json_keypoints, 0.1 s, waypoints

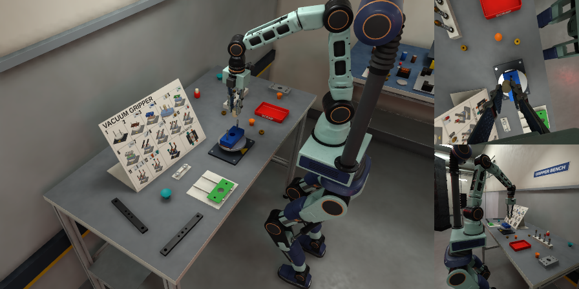R 409 143 1038, 1 -1 -100, -100 0 -1, 22. Base. Camera -167 1172 1857, 41 -63 -65, -84 -54 0
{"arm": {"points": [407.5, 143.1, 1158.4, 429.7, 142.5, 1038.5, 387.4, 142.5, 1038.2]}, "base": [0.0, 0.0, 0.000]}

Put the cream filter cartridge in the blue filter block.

{"arm": {"points": [396.1, 174.1, 1139.1, 406.6, 174.5, 1019.1, 386.6, 174.2, 1019.1]}, "base": [0.2, -0.3, 0.000]}
